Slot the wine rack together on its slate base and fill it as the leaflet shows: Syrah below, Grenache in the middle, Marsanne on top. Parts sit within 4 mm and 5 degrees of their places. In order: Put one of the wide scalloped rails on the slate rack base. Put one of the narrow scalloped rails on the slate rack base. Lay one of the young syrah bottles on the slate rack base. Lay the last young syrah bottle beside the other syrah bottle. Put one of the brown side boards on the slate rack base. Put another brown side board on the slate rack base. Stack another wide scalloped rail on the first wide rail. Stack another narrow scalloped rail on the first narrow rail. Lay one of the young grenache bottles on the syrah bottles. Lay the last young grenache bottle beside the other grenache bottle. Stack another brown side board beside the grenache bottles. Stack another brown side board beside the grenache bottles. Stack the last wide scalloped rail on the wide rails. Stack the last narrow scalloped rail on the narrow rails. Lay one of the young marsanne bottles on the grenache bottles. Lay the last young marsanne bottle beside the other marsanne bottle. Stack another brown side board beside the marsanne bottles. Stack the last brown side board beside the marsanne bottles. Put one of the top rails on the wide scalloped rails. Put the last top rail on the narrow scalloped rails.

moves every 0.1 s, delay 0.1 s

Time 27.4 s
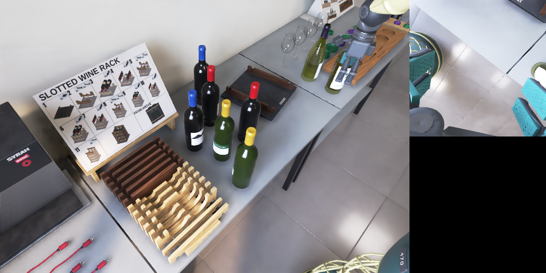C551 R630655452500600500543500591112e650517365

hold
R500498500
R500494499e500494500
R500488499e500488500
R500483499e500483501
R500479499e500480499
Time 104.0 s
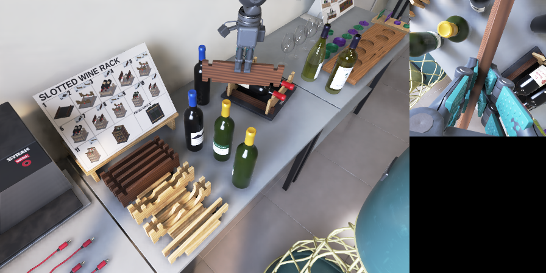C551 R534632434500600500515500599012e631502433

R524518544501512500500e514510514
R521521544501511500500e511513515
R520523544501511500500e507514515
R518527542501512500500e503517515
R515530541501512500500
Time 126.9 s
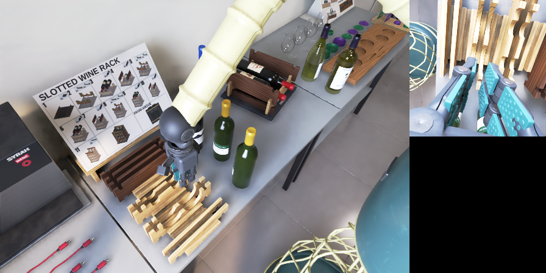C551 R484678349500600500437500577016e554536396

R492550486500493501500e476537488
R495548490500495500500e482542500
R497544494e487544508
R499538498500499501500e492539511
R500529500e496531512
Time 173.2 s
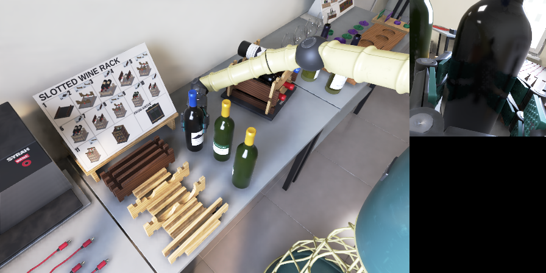C551 R489696422490500400400500510073e593633448

R500480500
R499468500
R500461499
R501458499
R500460500
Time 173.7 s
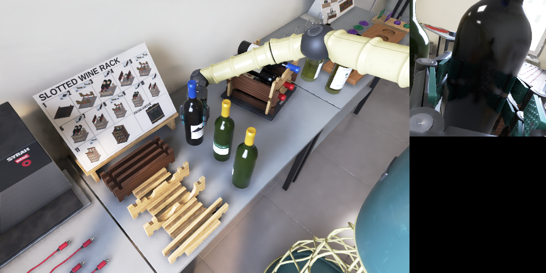C551 R490681422490500400400500510073e597622455

R500465501
R500470500
R500482499
hold
hold
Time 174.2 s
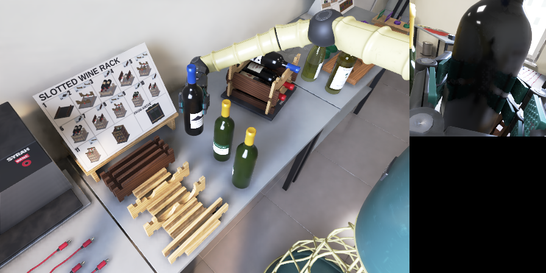C551 R489670422490500400400500510073e600615458

hold
R506489505501499501500
R511481511502498501500
R516476517506496501500
R519476519510493502500
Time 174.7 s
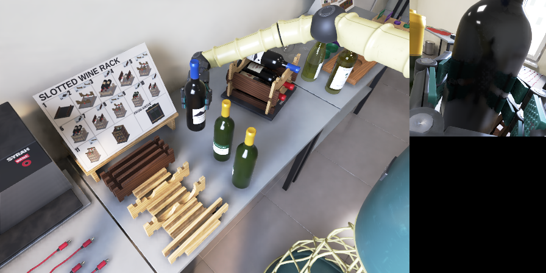C551 R494665427494504400400499506073e603610460

R519477521513491503500
R519479520514490503500
R519481520514489503500
R520483521515489503500
R520485523515489503500
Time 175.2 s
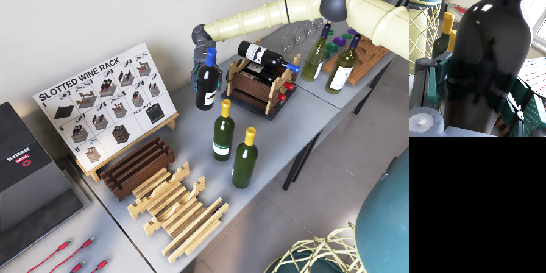C551 R504656439511531406401494487073e606592462

R521485523515489503500
R521486523515490503500
R521486524515490503500
R522488524515489503500
R521489524515489503500e511479502
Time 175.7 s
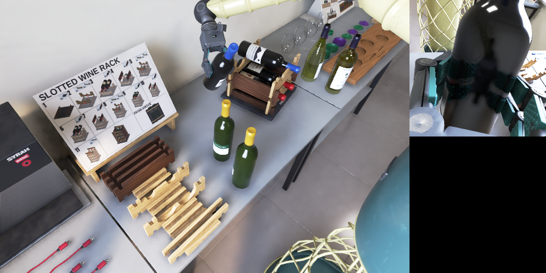C551 R516650452525557422406495466073e610577463

R521491525515490503500e512479502
R522492525515490503500
R522493525515489503500
R522494525515489503500
R522495525515490503500
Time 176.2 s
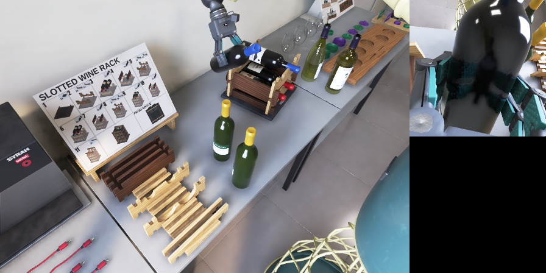C551 R528649466534578447415502448073e618565464

R522497525516490502500
R521498524516490503500
R521500524515489503500e521486502
R521501524515489503500
R521503525516490503500
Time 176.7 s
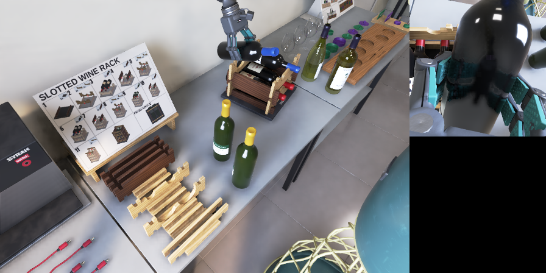C551 R540651480537590479426515434073e629556465

R520505524516490503500
R520506522516490503500
R519509521515490503500
R518511520515490503500e519496502
R518516519516490503500
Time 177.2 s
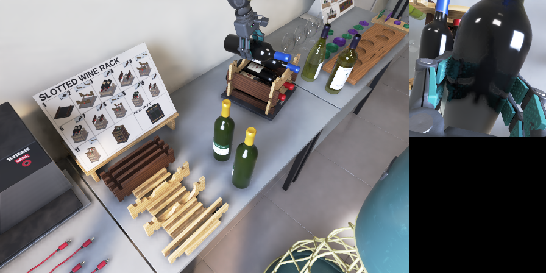C551 R551658493533594512438531428073e639551465

R517520518515490503500
R514526514512492502500
R509531509509494502500e501512504
R504529504e497514504
R501521500502499501500e495512503
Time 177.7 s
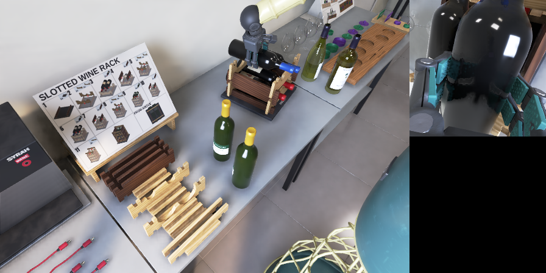C551 R558675501526590533447543427073e642555467

R499509498
hold
hold
hold
hold
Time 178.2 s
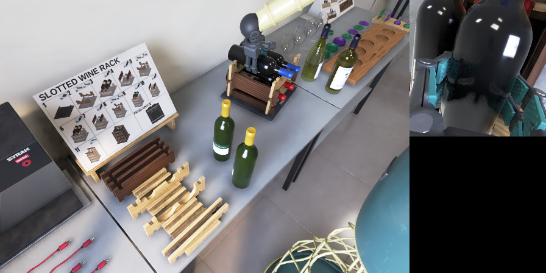C551 R558678501526590534447543427073e641557468

hold
hold
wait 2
R499496498501500501500
R499498498
R500500498
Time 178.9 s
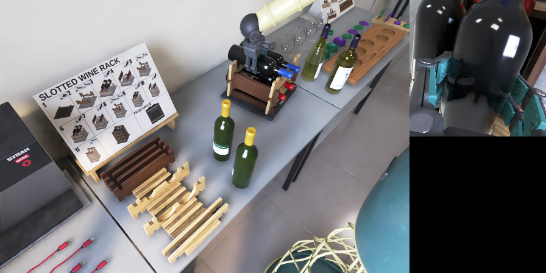C551 R558678501526590534447543427073e641557468

R500501498
R499501498502500501500
R499501498
R499501497
R499501497500500500500
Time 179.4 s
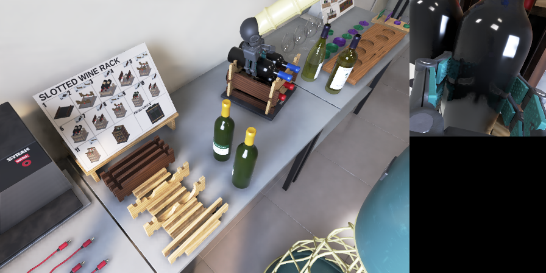C551 R557682501525590535446543428073e639559468

R499500498
R499500498
R500500498
R500500498
hold
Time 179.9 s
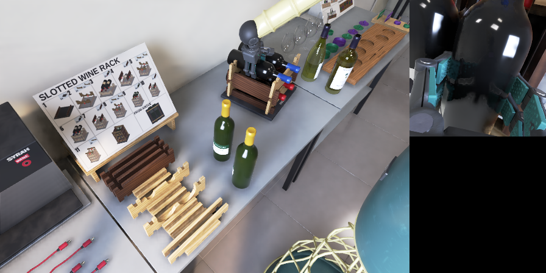C551 R557684500526590535447543427073e638560468

hold
R500500498
R500504499500500500514
R500504499500500500510
hold
hold
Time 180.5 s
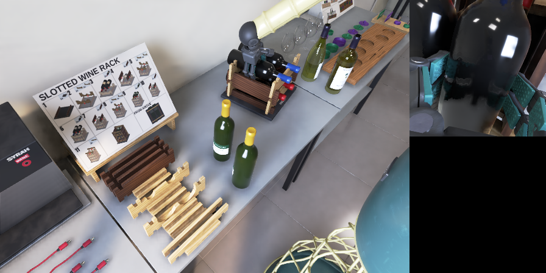C551 R557685500526590535447543427083e637560468

R500497499
R497487495e504494499
R493476490e504490498
R488466485e502482495
R485462481500501501478e498479493
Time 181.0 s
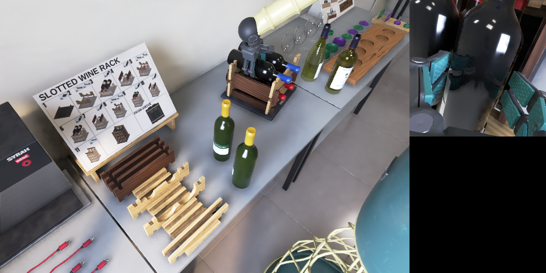C551 R554676497525590535447543427083e638556467

R477466473500504501500e489482492
R470474467500508502460e478488492
R466484464500513503500e471492491
R464492462499516504469e467497491
R464496461499517505500e467500491
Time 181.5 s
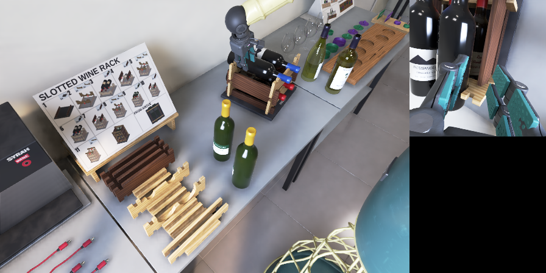C551 R538664479526592530432540439027e627549462

R464498461500517505500e467502491
R464501461500517505500e467503490
R464502461499517505500e468505490
R463502462499517505500e469505489
R464504462499517506500e468506488
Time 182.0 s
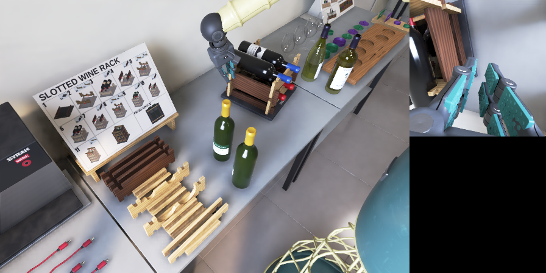C551 R518664457526594521412532465016e608551456

R464505461500517506500e469506487
R464505461500517505500e469507486
R464506461499517505500e470508486
R464507462499517506500e471508485
R464507463500517506500e472508484
